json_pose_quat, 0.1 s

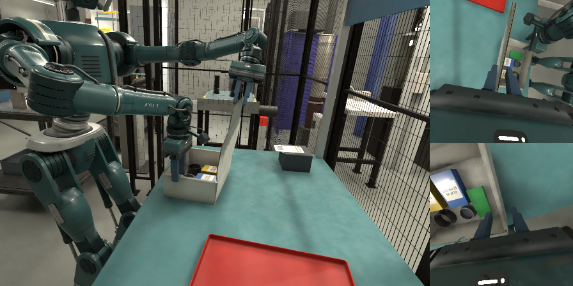R 457 -138 85, 0 0 -100, -1 -100 0, 41. L 605 16 298, -10 -42 -90, -99 -1 11, 19. Base. Camera 720 -799 442, -21 92 -34, 97 24 5
{"right": {"position": [0.457, -0.138, 0.085], "rotation": [0.001, -1.000, 0.005, 0.002], "gripper": 0.041}, "left": {"position": [0.605, 0.016, 0.298], "rotation": [0.190, 0.702, -0.677, 0.114], "gripper": 0.019}, "base": [0.000, 0.000, 0.000]}

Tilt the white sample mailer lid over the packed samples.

{"right": {"position": [0.458, -0.139, 0.066], "rotation": [0.001, -1.000, 0.005, 0.001], "gripper": 0.007}, "left": {"position": [0.604, 0.005, 0.277], "rotation": [0.191, 0.703, -0.677, 0.110], "gripper": 0.008}}
